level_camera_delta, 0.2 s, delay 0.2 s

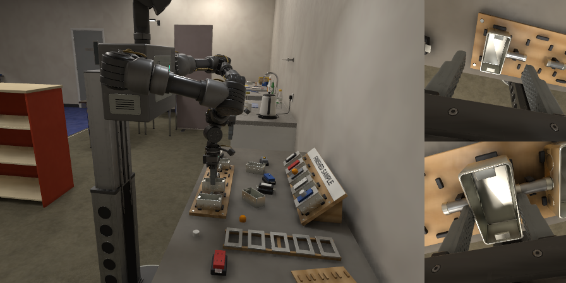R 20 531 1171, 5 99 -9, -14 -8 -99, 53. L 111 414 1496, 0 100 0, -13 0 -99, 70. Base. Camera 619, 1 29 96, 100 -2 0

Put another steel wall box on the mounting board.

R499517500506500499489 L501501501 B500500500
